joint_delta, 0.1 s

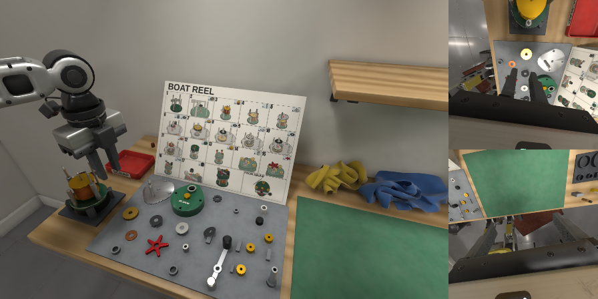R joints 132 64 -98 100 -66 115 -140, 370 -330 363, 0 0 -100, 0 -100 0, 110. L joints 109 69 -107 104 96 -89 108, 421 348 168, 0 0 -100, 96 -27 0, 24. Torso joints 417. Base. Head 13 36. Camera 125 20 481, 79 18 -58, 23 -97 0

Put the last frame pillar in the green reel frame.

R499501500502499499500500 L484456502559501523560500 T501 B500500500
